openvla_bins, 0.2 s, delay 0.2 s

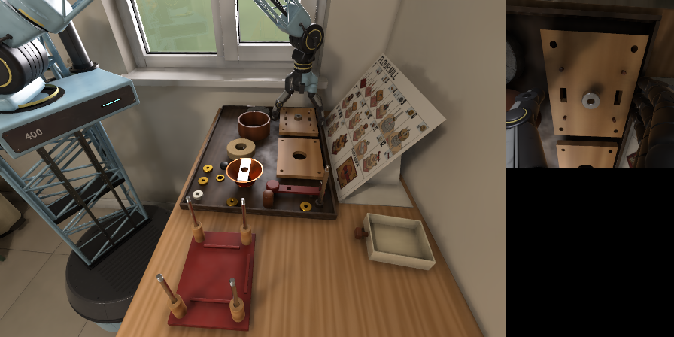R 173 -200 932, 3 75 66, 99 5 -10, 150, tips 0 -88 176, 30 86 178, 0 86 178, -30 86 178. Camera 1364, -3 -75 -66

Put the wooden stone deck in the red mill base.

126 128 128 128 128 128 251 128 128 128 128 128 128 128 128 128 128 128 128
